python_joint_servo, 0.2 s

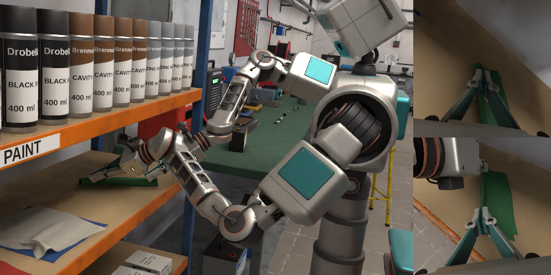R joints 109 -9 -129 90 -157 47 80, 633 169 962, 69 44 -58, 66 -70 26, 2. L joints 37 21 -28 97 27 -81 -97, 771 268 961, 85 5 -52, 28 -89 37, 2. Torso joints 308. Camera 71 1442 1424, 28 -93 -23, -95 -31 9
right.servo_j([1.900, -0.153, -2.247, 1.573, -2.746, 0.826, 1.396])
right.gripper.move(0.002)
left.servo_j([0.639, 0.366, -0.487, 1.690, 0.478, -1.414, -1.696])
left.gripper.move(0.002)
torso.move(0.308)

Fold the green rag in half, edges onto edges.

right.servo_j([1.833, -0.127, -2.215, 1.482, -2.708, 0.678, 1.220])
right.gripper.move(0.004)
left.servo_j([0.584, 0.342, -0.401, 1.722, 0.419, -1.543, -1.539])
left.gripper.move(0.005)
